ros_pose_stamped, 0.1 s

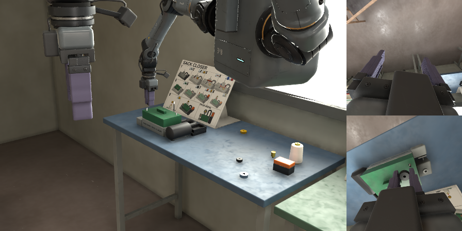R 119 -805 955, 0 0 -100, 18 -98 0, 25. L 541 374 1353, 0 0 -100, 0 -100 0, 94. Base. Camera 587 1011 1550, -29 -90 -33, -95 31 1
right_pose: {position: {x: 0.1188, y: -0.8054, z: 0.9551}, orientation: {x: -0.996, y: -0.091, z: 0.001, w: 0.001}}
right_gripper: {position: 0.0253}
left_pose: {position: {x: 0.5406, y: 0.3739, z: 1.3533}, orientation: {x: 1.000, y: 0.000, z: 0.000, w: 0.000}}
left_gripper: {position: 0.0940}
base: {forward: 0.0000, left: 0.0000, turn_left: 0.000}

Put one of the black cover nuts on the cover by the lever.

right_pose: {position: {x: 0.1307, y: -0.8220, z: 0.9505}, orientation: {x: -0.999, y: -0.054, z: -0.001, w: 0.000}}
right_gripper: {position: 0.0000}
left_pose: {position: {x: 0.5404, y: 0.3740, z: 1.3534}, orientation: {x: 1.000, y: 0.000, z: 0.000, w: 0.000}}
base: {forward: 0.0000, left: 0.0001, turn_left: 0.000}
